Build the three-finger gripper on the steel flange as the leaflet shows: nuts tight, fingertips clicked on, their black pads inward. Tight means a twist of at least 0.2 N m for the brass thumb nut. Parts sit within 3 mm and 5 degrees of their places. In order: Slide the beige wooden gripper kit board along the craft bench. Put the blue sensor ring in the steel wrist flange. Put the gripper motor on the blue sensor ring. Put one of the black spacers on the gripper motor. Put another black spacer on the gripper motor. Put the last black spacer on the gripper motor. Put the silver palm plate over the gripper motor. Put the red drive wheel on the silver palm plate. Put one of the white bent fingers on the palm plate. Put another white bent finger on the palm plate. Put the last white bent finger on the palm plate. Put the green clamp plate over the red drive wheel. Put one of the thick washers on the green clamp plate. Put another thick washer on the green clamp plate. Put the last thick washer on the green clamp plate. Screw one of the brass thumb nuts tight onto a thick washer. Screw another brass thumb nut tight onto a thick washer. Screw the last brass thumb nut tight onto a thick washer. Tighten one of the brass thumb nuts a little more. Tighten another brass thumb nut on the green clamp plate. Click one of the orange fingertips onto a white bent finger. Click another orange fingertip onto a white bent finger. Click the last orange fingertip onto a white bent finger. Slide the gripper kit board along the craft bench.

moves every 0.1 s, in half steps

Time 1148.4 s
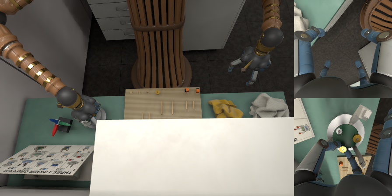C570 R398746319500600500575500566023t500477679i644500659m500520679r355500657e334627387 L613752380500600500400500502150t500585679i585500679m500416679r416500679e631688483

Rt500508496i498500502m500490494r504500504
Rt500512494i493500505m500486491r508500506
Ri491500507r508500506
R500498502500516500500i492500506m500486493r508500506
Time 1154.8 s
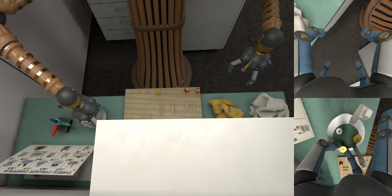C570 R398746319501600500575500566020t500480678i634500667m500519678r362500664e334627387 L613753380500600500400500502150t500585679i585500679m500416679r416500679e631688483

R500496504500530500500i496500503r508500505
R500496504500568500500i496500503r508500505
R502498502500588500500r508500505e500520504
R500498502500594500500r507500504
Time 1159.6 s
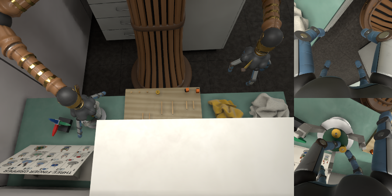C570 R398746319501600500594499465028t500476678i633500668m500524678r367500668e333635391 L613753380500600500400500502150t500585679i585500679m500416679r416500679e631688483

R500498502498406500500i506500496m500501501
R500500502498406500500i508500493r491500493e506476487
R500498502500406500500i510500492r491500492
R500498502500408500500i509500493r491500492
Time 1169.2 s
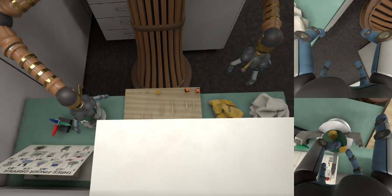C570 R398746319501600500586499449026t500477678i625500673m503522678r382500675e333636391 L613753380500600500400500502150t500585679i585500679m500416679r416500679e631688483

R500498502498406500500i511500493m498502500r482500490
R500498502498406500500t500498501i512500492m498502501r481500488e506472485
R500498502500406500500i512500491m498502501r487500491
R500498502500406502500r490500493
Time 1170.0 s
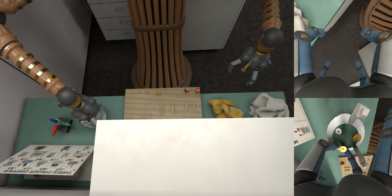C570 R398746319500600500578500562022t500479679i644500659m500521679r355500659e335627387 L613753380500600500400500502150t500585679i585500679m500416679r416500679e631688483

R500498504500558500500t500502499m500498499e500512502
R500498502500588498500t500506496i499500500m500493495r501500501
R502498502500596498500t500510494i495500504m499487492r505500504e497522508
R500500502500586500500t500512493i492500507m498486492r509500507
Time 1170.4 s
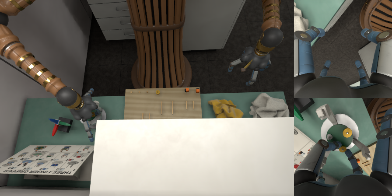C570 R398746319501600500600499502020t500480679i638500664m503519677r359500662e334630388 L613753380500600500400500502150t500585679i585500679m500416679r416500679e631688483

R500498502500550500500i493500505r508500506
Rt500510495i495500504m494486493r508500506
Ri495500503r508500505
Ri494500504r508500505
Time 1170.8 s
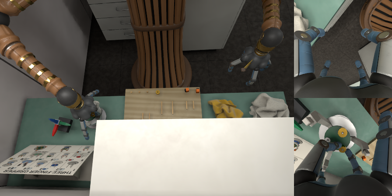C570 R398746319501600500599499488019t500480678i630500670m504519678r370500669e333632389 L613752380500600500400500502150t500585679i585500679m500416679r416500679e631688483

R500498500500510500500t500513493m493482490r508500505
R500498500500544500500t501520488i496500503m493473482r508500505
R500498500500578500500t501521487m493471481r508500504e499520506
R500498500500592500500t501521487i499500500m491471480
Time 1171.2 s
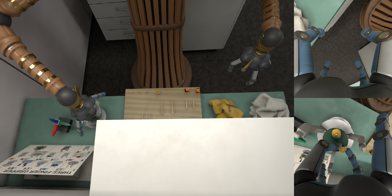C570 R398746319501600500586499450017t500481678i627500673m506518677r379500675e333635390 L613752380500600500400500502150t500585679i585500679m500416679r416500679e631688483

R502498502500596500500t501521487i502500498m489471481r504500502e499524508
R502498502500596500500t501521487r504500502
R502498502500594500500
R502498502500588500500t501514492i504500498m496481489r501500500e501528508
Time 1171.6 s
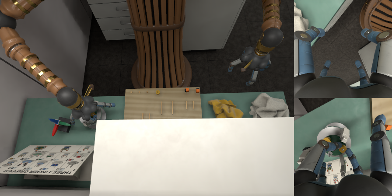C570 R398746319500600500532500405017t500481678i623500675m507518677r384500677e332641393 L613752380500600500400500502150t500585679i585500679m500416679r416500679e631688483

R500498502500566500500t500503498i501500499m498495498r498500499
Rt500499500i501500500m498501500
R498498502498470500500t500498500i499500501m498502500
R498498502498424500500t500498500m498503500e501474488
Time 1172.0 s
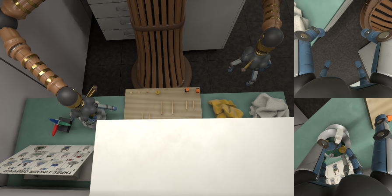C570 R398746319501600500530499405021t500479678i624500674m507519677r382500676e332643394 L613753380500600500400500502150t500585679i585500679m500416679r416500679e631688483

R498498502500406500500t500498500m499503500
R498498502500404500500t500498500i504500498m499503500r495500497
R500498502500404500500m499502500e504470484
R500498504500406500500t500498500i510500494m497502501r488500493
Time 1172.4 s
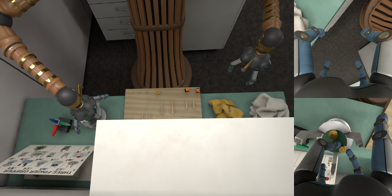C570 R398746319501600500586499450026t500477678i626500673m505523677r377500673e333636391 L613752380500600500400500502150t500585679i585500679m500416679r416500679e631688483

R500498502498406500500i512500492m496502501r485500491e506474485
R500500502498412500500t500503501i518500486m495499502r479500485
R500498502500436500500t500509501m497493501
R500498502500464500500t500503499m499496498r492500493
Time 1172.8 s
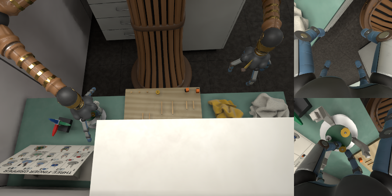C570 R398746319501600500600499504022t500480680i644500659m500521679r356500659e333631389 L613753380500600500400500502150t500585679i585500679m500416679r416500679e631688483

R500498502500492500500t500509494i499500500m500486492r502500502
R500498502500518500500t500517488i494500505m500476484r507500505e502500496
R500498500500548500500t500521487i492500506m500471481r508500506
R500496500500570500500i492500506r508500506
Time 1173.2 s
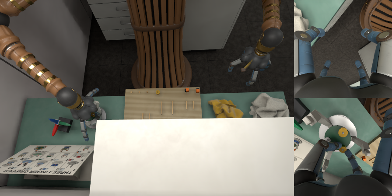C570 R398747319501600500598499482018t500481677i638500664m503518677r363500664e333632389 L613753380500600500400500502150t500585679i585500679m500416679r416500679e631688483

R502496502500578500500i492500506r508500505e497518508
R501496504500580500500i492500505m494472482r508500505
R501496504500578500500i492500505m490473482r508500505
R503496504500568500500i492500505m487473482r507500504e499518506
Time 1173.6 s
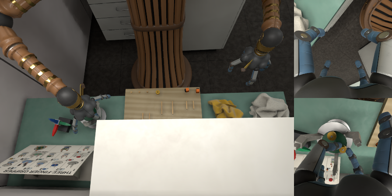C570 R398747320501600500571500430014t500482677i628500671m507516676r372500670e333637391 L613752380500600500400500502150t500585679i585500679m500416679r416500679e631688483

R502496500500538500500t501519488i492500505r507500504
R496496498500512500500t501518489i491500505m488475483r507500504
hold
Rt501518489i496500502m487476484r506500503
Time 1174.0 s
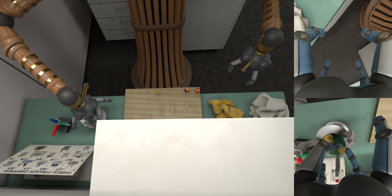C570 R398747320501600501563500422013t500483677i619500676m506516676r380500675e333638392 L613753380500600500400500502150t500585679i585500679m500416679r416500679e631688483

R496496498498496500500t501512493i499500500m496483490r503500501
R496496498498490500500t500503498i501500499m498496498r499500499
R496496498498486500500t500499500i503500499m500501500r496500498
R496496498t500499500i502500499m499501500
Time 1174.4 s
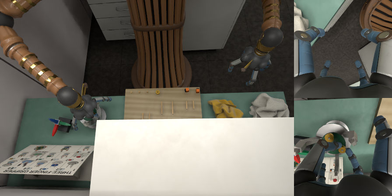C570 R398746320501600500568499427017t500480677i621500675m508517677r380500674e333638392 L613753380500600500400500502150t500585679i585500679m500416679r416500679e631688483

R496488500t500499499m499502499
R498466502t500499499
R500446514t500499499m499502499
R507434537t500495501i511500494m497507502r490500494e486456516
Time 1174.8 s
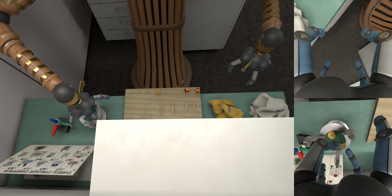C570 R398738321501600499568499427022t500478677i621500675m506520676r378500674e331634393 L613753380500600500400500502150t500585679i585500679m500416679r416500679e631688483

R521434557t500494502i516500490m496508503r486500492
R542444566t500495501i516500489m495507502r486500491
R564458565t500497501i514500490m497504501r489500493
R582476557i510500493m498503501r491500493e516492470
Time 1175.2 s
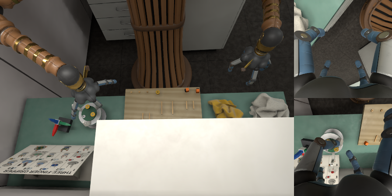C570 R407728333501600499568498427035t500473678i639500663m501527678r363500664e329627397 L613752381500600500400500502150t500585679i585500679m500416679r416500679e631688483

R590488552t500499501i507500495r492500494
R595494546
R595498544r497500497
R595502544i501500499r499500499
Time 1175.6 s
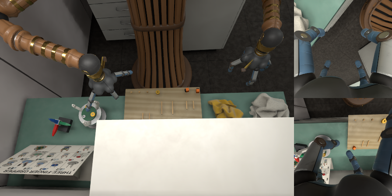C570 R430726344500600499568499427037t500472679i645500658m501529679r355500658e335629386 L613753380500600500400500502150t500585679i585500679m500416679r416500679e631688483

R595504544e553524432
R594512540
R592524536
R591536532
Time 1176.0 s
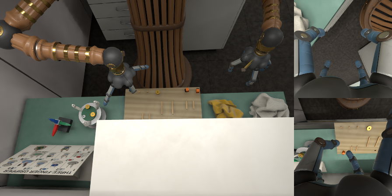C570 R451730353500600500568499427037t500472679i646500658m501529679r354500657e348637371 L613753380500600500400500502150t500585679i585500679m500416679r416500679e631688483

R588546525e576552441
R582556520
R576564518
R573568513
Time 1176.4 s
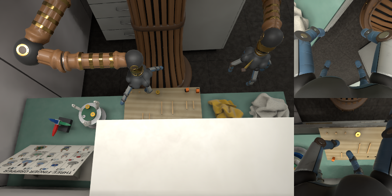C570 R469744356500600500568500427037t500472679i646500658m501529679r354500657e365650359 L613753380500600500400500502150t500585679i585500679m500416679r416500679e631688483

R569570511
R567568510e571552479
R563564512
R549550508498498498500
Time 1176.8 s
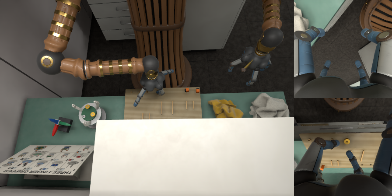C570 R484759358500600500568500427037t500472679i646500658m501529679r354500657e382662354 L613753380500600500400500502150t500585679i585500679m500416679r416500679e631688483

R533532506
R514514504
hold
hold
